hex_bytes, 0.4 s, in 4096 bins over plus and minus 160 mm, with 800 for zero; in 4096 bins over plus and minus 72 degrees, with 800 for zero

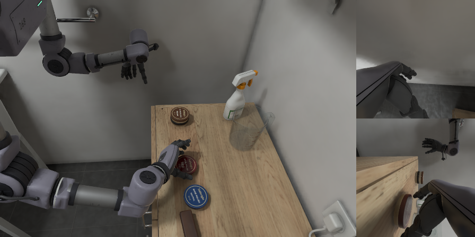R 52 672 424, 76 60 25, -22 -11 97, 88, tips 15 -7 124, 25 92 128, 5 100 125, -16 101 122, -39 98 105. L -161 673 886, 16 96 -24, 63 -28 -72, 96, tips 15 12 123, 26 -105 124, 5 -106 125, -16 -106 122, -40 -102 103. Camera 712, 3 73 68, 100 -4 0

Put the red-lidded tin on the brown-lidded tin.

8707EE87080080080040A7FF89A8037F979D80180076180080C76C7FF80D7BA822800800800800800800000800800800800800800800800800800800800800800800
